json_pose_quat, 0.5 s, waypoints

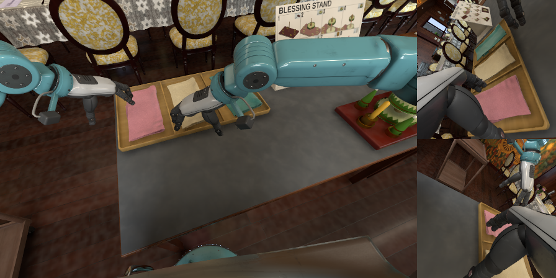R 446 -23 143, 6 -2 -100, 33 94 0, 96, tips 15 -12 123, 21 105 124, 4 106 125. L 543 212 146, 16 11 -98, -59 81 -1, 96, tips 15 12 123, 21 -106 124, 4 -106 125. Base. Head -8 55. Camera 156 -10 509, 57 -8 -82, -14 -99 0
{"right": {"position": [0.446, -0.023, 0.143], "rotation": [0.032, 0.168, 0.985, -0.004], "gripper": 0.096, "thumb": [0.015, -0.012, 0.123], "index": [0.021, 0.105, 0.124], "middle": [0.004, 0.106, 0.125]}, "left": {"position": [0.543, 0.212, 0.146], "rotation": [0.093, -0.309, 0.946, 0.027], "gripper": 0.096, "thumb": [0.015, 0.012, 0.123], "index": [0.021, -0.106, 0.124], "middle": [0.004, -0.106, 0.125]}, "base": [0.000, 0.000, 0.000], "head": [-0.139, 0.961]}

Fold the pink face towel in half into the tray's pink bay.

{"right": {"position": [0.417, -0.090, 0.149], "rotation": [0.009, 0.251, 0.968, -0.002]}, "left": {"position": [0.451, 0.264, 0.151], "rotation": [0.032, -0.404, 0.914, 0.010], "thumb": [0.015, 0.012, 0.124], "index": [0.021, -0.106, 0.125]}}
